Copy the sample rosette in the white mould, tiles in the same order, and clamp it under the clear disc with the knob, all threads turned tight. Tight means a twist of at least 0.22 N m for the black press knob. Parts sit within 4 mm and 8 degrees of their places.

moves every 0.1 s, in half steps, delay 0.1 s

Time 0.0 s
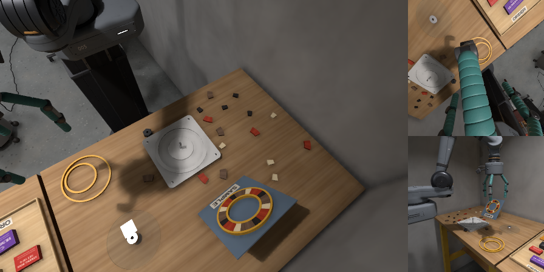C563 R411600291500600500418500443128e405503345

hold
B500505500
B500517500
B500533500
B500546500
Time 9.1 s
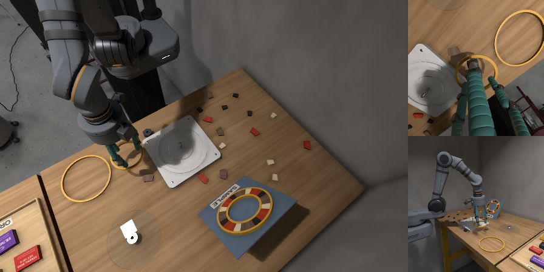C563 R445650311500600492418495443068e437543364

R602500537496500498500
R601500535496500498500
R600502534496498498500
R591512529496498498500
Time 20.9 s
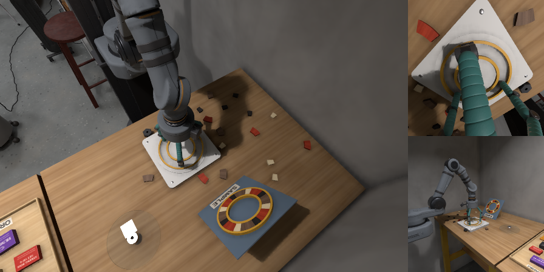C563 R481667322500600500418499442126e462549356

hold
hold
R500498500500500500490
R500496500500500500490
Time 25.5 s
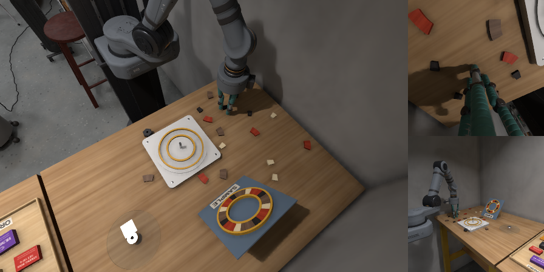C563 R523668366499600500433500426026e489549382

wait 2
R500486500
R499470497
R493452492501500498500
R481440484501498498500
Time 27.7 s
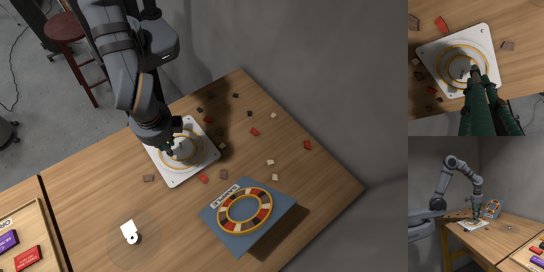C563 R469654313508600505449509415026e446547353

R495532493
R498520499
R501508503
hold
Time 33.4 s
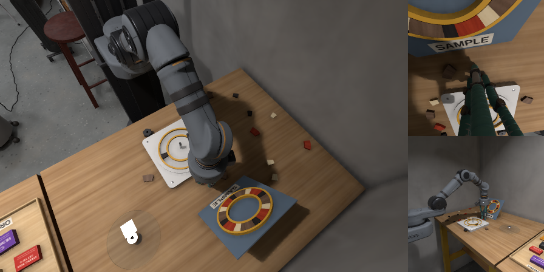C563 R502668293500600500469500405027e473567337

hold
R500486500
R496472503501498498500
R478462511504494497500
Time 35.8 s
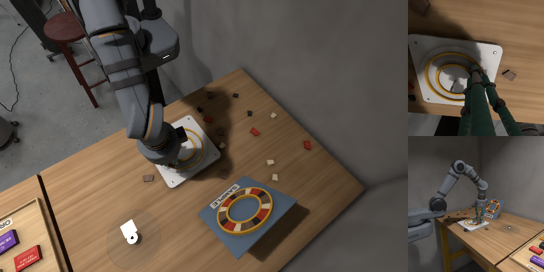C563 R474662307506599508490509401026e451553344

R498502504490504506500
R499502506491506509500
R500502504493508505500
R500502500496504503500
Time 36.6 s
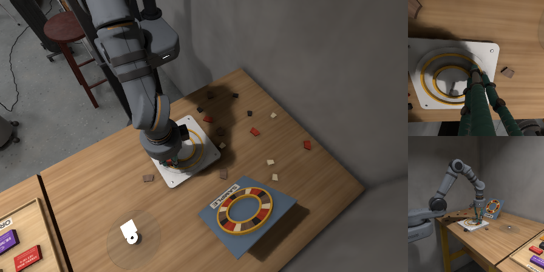C563 R473663307501600501484501401026e453551347

R500500500500500500507
hold
R500500500
R500498500
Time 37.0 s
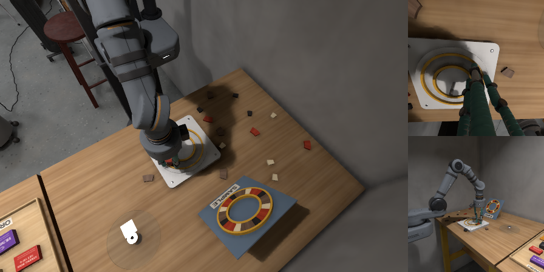C563 R473663307501600501484501401034e453551347

R500486500
R503472499500500500503
R516458499499496497500
R538450497498492495500
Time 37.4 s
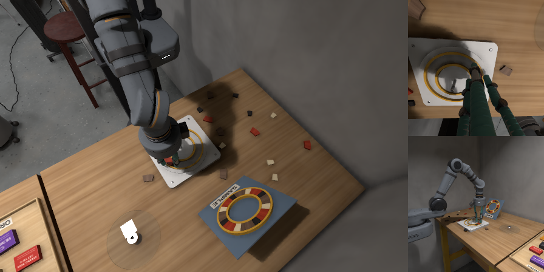C563 R474657307502600501485501401037e452549350

R567458492498488495500
R591474489498486495500
R604490486497484492500
R605498485497484492500
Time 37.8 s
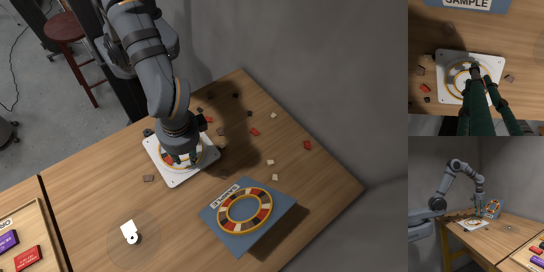C563 R493651305507600500496500400037e459551350

R602500486497484492500
R607500486497484489500
R607502486495486488500
R605502485494486490500
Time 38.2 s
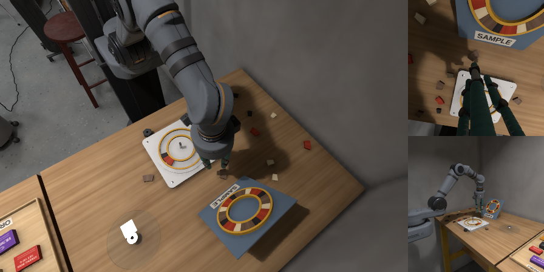C563 R515651302513599499507498400037e471558347

R603500484494486490500
R605498485494484490500
R605498485494484490500
R602500486494486490500
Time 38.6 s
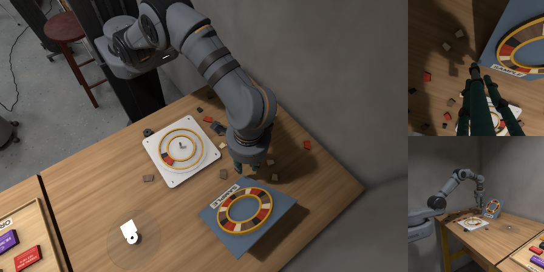C563 R538650299519598498519494402037e485568344

R595500486494488490500
R589500485494488490500
R577514486495488493500
R560534488495490493500
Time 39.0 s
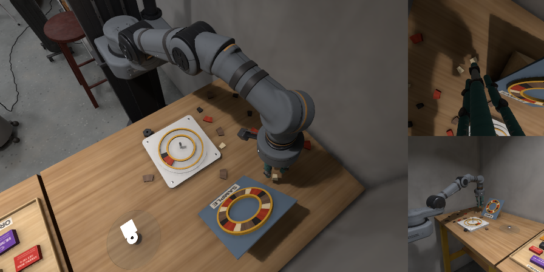C563 R557651297524597497528490404037e498586341

R540546492495492493500
R520546492497494494500
R506536492496494495500e497492501
R501526494e496486503
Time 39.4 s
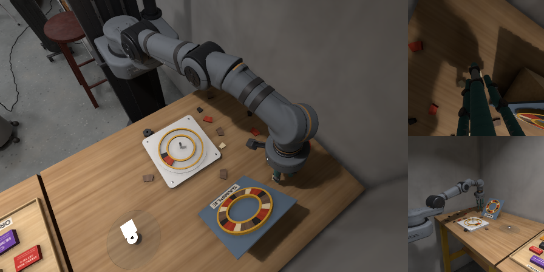C563 R563661296528596496533486407037e500591341

R501514498
hold
R499502497
hold
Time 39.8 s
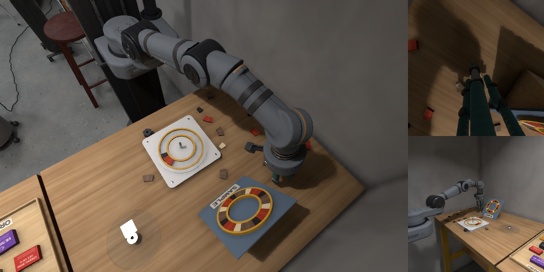C563 R563663296529596495533485407037e500590341

R500500500
R497504501
R495514502500498500500
R496518500
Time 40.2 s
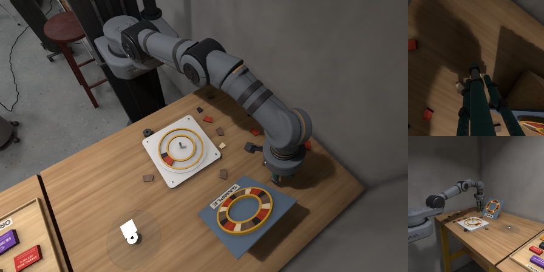C563 R562665296529596495534485407037e499589341

R498518499
R502514501
hold
hold
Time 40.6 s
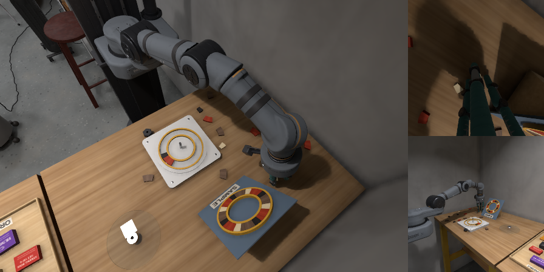C563 R562667296529596495534485407037e499590340

R500498500500500500487
hold
R500500500
hold
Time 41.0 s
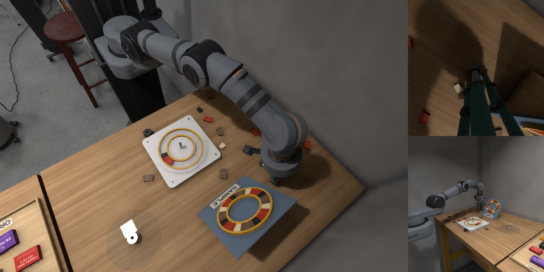C563 R562667296529596495534485407027e499590340

hold
hold
R500500500500500500495
hold
hold
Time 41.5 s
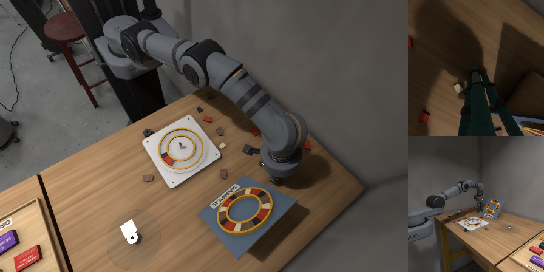C563 R562667296529596495534486407027e499590340

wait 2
R500486500
R497468501
R485448503501500498500
R469436504503502499500
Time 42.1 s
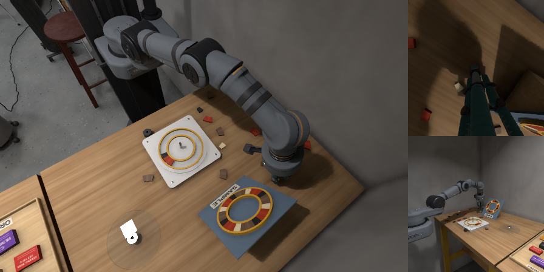C563 R562662296529596495534485407027e498586341

R440436507504502500500
R413450511
R396466514504502500500
R390482517506502501500
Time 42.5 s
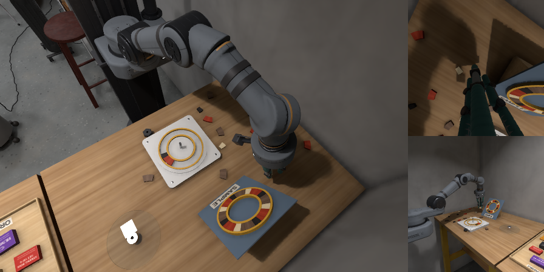C563 R548650298530595496532486406027e484567344

R390494517
R389500514506500501500
R389502514506502501500
R389502514506502501500
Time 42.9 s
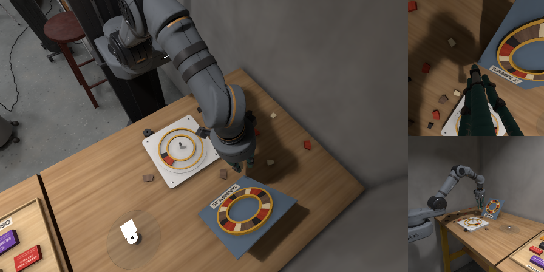C563 R523648301531595498531488406027e466556347

R389502514
R389502514505500503500
R390502513506502501500
R395504511506502501500
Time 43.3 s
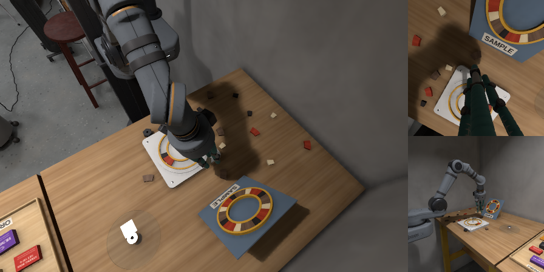C563 R499649304531595500530491405027e450550350

R407514510
R424528508504502502500
R451538504504502502500
R472542501
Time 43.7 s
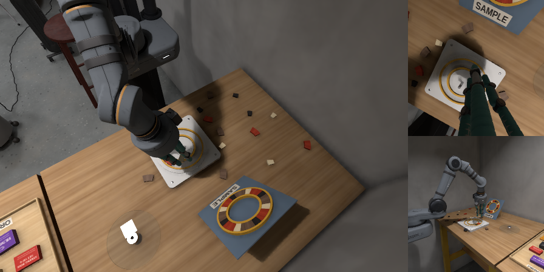C563 R481653306531595502528493404027e441549349

R488534501502500501500
R496524500
hold
hold
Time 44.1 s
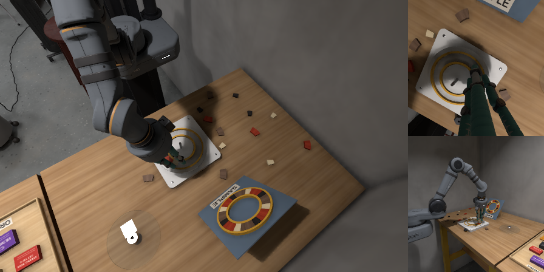C563 R478659306530595504528495404027e441551346

R501500498
hold
hold
R500504500500502500500
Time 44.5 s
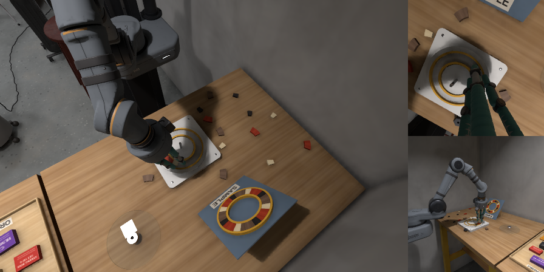C563 R478659306530595504528495404027e441551345

R500508500
R500508500500502500500
R498506499
R499504497
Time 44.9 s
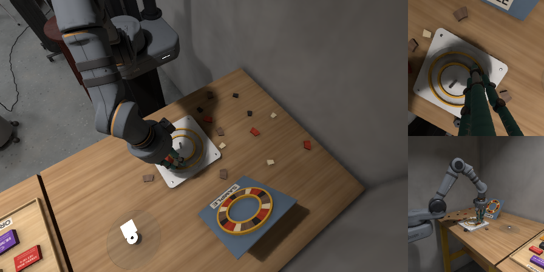C563 R478661306530595503527495404027e441551345

R498502495500502500500
R497502496495504502500
R497502501489504503500
R497502505487506502500
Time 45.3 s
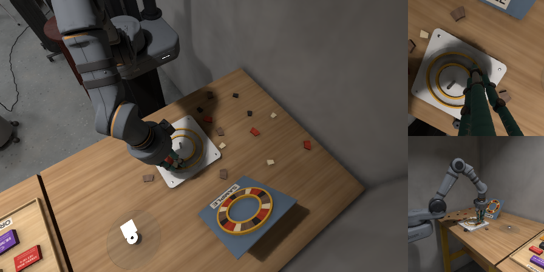C563 R478662305530595500525492403027e442550346

R497502505492506503500
R499502502495504502500
R500500500
hold
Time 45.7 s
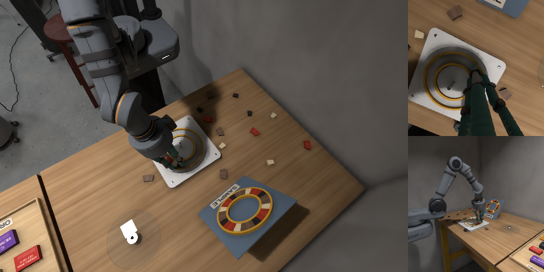C563 R477662306528596493522487403027e442549349

hold
R500500500500500500515
R500500500500500500507
hold
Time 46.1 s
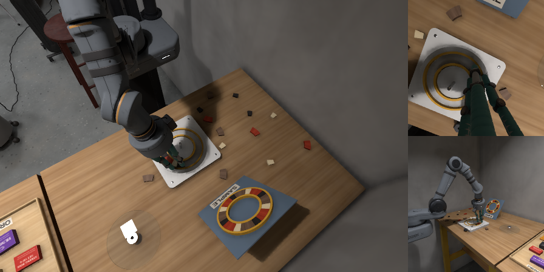C563 R477662306528596493522487403031e442549349

hold
R500498500
R503486499502504501500
R508474497504510502503
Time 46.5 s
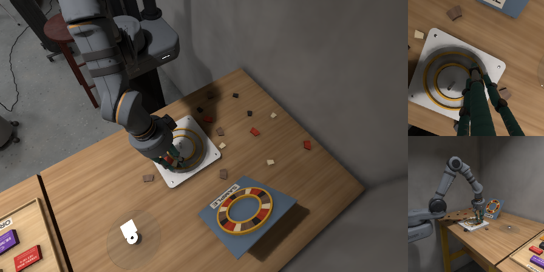C563 R477661306528596493521487403034e442548350

R529476492509528505500
R551484488514546507500
R566494485518556509500
R570500482517558511500
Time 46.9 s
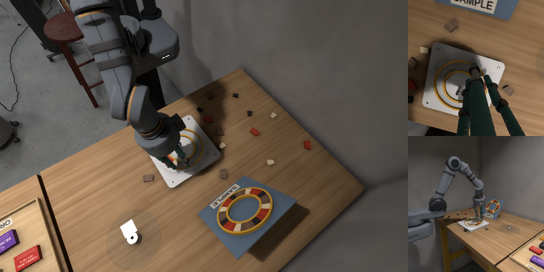C563 R485657304523597495496496400037e452549350

R567502483512558511500
R569500484511560510500
R568500486511560510500
R566502485508560511500
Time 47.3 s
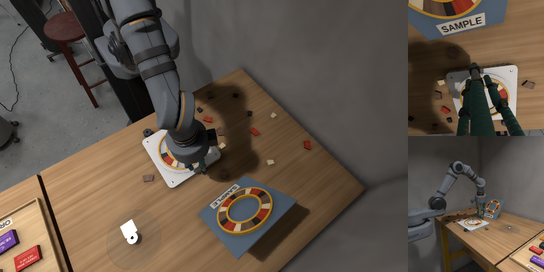C563 R500657301513599498453504412037e467556347

R566506485506560510500
R564510486506558510500
R549522487503552511500
R531532492501542507500
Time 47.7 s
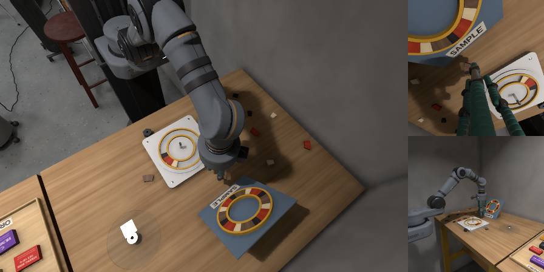C563 R514658298504600500420503440037e481566343

R513528496500528504500
R504518497499514502500
R501510498
hold
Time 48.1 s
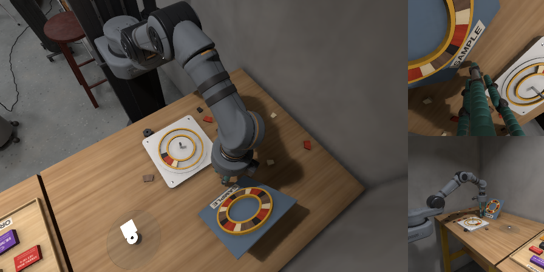C563 R517664297500600500410500456037e485570341

R500500500
R500500500500500500500
R500500500
hold
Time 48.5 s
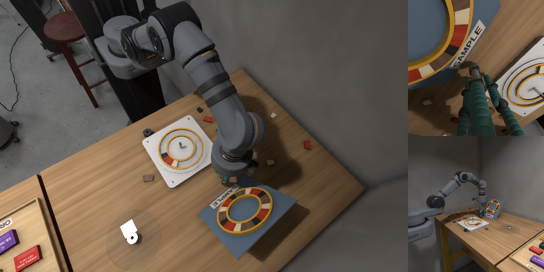C563 R517664297500600500410500456037e485570341

hold
R501508498500496500500
R502516496500494500500
R504518497500494500500
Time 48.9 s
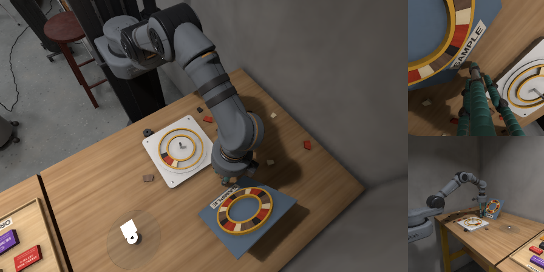C563 R517666296500600500411500454037e485571341

R502516501
R500510500
hold
hold
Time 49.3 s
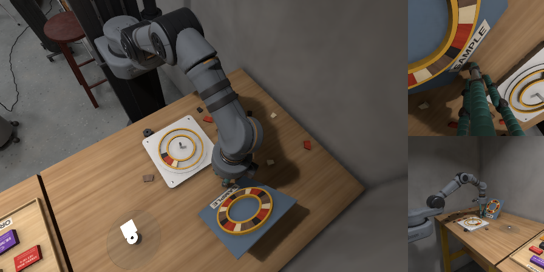C563 R517668296500600500412500453037e485572340

R500500500500500500487
hold
hold
hold
hold
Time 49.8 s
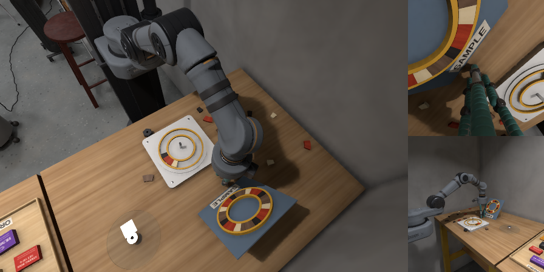C563 R517668296500600500412500453027e485572340

hold
R500498500500500500495
hold
R500500500
hold
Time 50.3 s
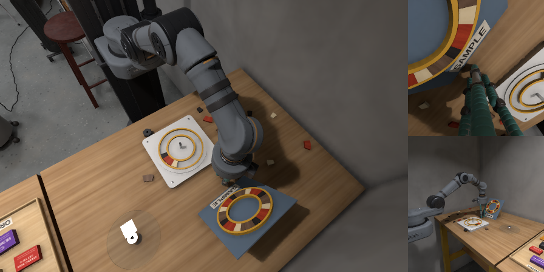C563 R517668296500600500412500453026e485572340

hold
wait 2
R498486499
R496472500500506500500
R482462504502526501500
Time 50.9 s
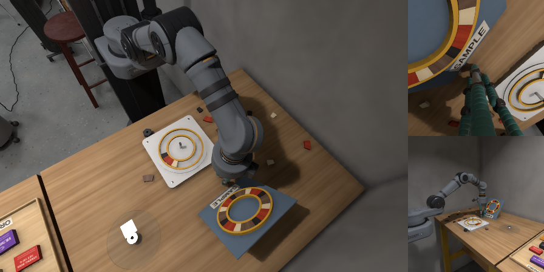C563 R517665296500600500411500454026e485570341

R466462509504548500500
R452472514504556500500
R443484515505560503500
R440494516506560505500
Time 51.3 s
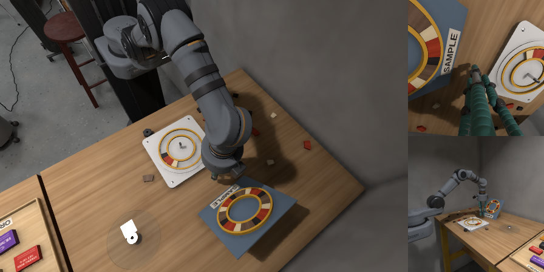C563 R507659299500600503400501493026e478564343

R440500516506558505500
R438502515504558505500
R438502515504558505500
R439500518506558505500
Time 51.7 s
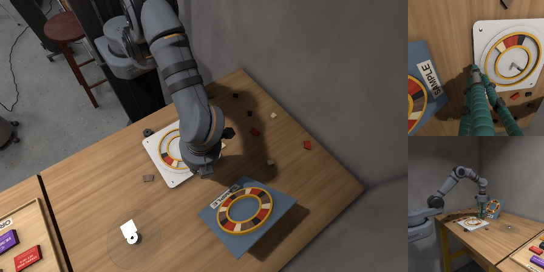C563 R494659302500600507407497537026e472559345

R440500516505558507500
R446500513503552506500
R456500511503542506500
R471506508502528505500
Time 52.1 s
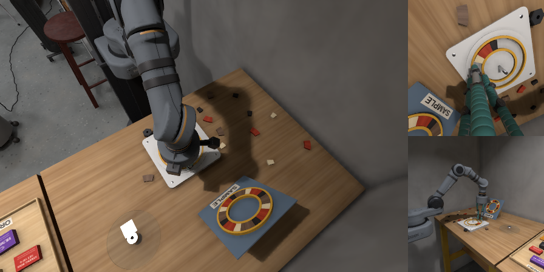C563 R482659305499600510429493570026e466557346

R489512503501516503500
hold
R500502500
hold
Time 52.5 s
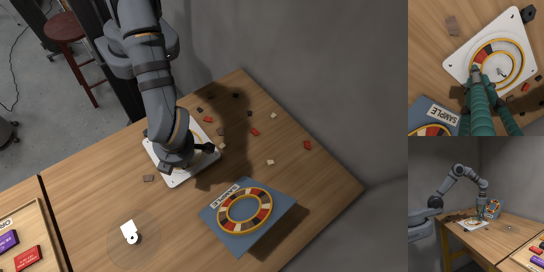C563 R481660305499599510434491575026e466557346

hold
R500504500
R498508499500502500500
R498508499
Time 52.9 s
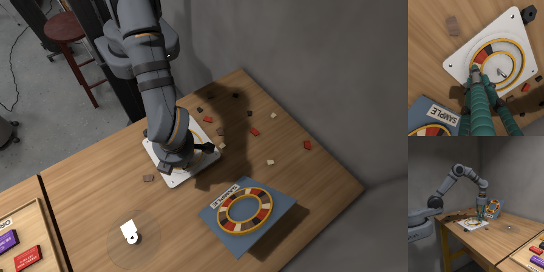C563 R480661305499599510435491575026e466557346

R500506500
R501504498
R500502496500502500500
R497504496496504500500
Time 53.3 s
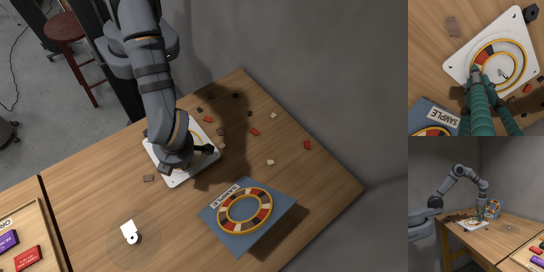C563 R480662305499599510435491576026e466558345

R497504501489504499500
R498502504488506498500
R496500503489508499500
R497502501
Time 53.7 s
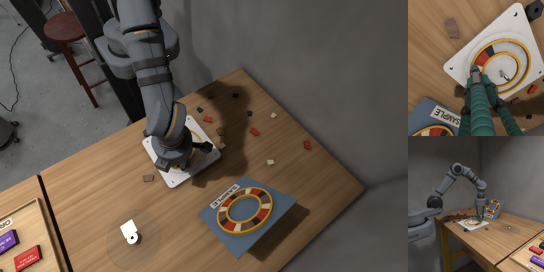C563 R480663305500600502439499579026e465555349

hold
hold
hold
R500500500500500500515
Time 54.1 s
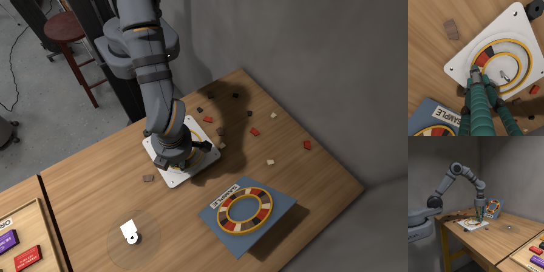C563 R480663305500600502439499580026e465555350

R500500500500500500507
hold
hold
R500492500
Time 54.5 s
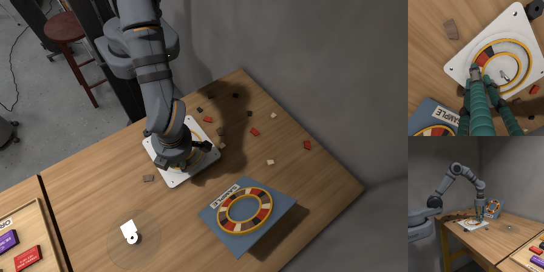C563 R480663305500600502439499580034e466555350

R500478500
R503460508500496500503
R505444521500488500500
R512448547500480500500
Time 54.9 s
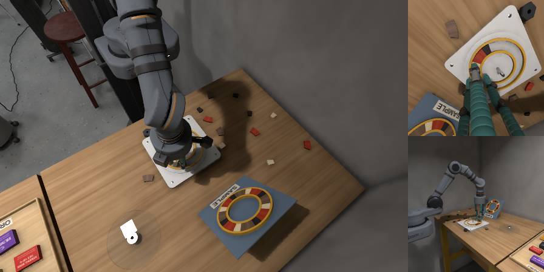C563 R480655307500600501436499577037e464551355

R520472578500476500500
R528490598500474500500
R529498605500474500500
R528502607502474501500
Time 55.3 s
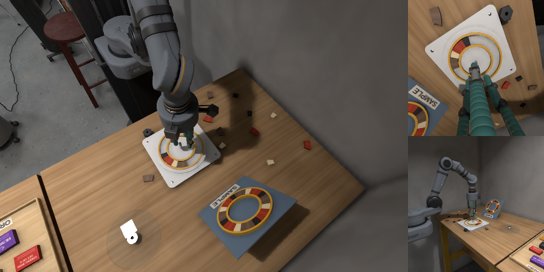C563 R485651327500600500423500563037e465545372

R528502607502474501500
R529504605502472501500
R527506604502474501500e507490573
R524516593500476500500
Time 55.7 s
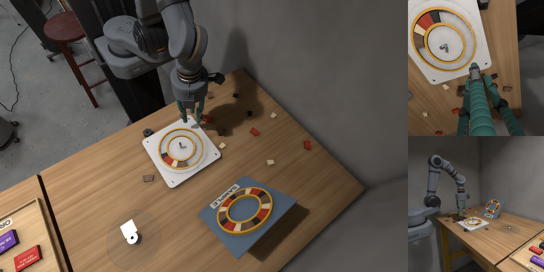C563 R491652350500600500411500547037e466542389

R520530578500478500500
R514542555502482501500
R509546530503486499500
R504540513503490499500
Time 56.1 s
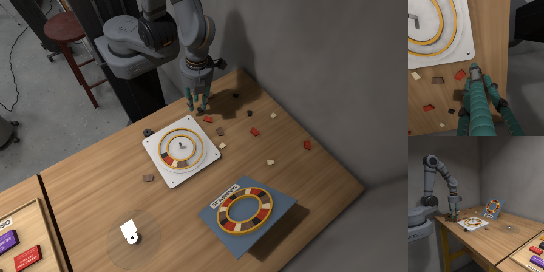C563 R495660363500600500406500533037e470542393

R500526504500494500500
R499514502500496500500
R500506500
hold
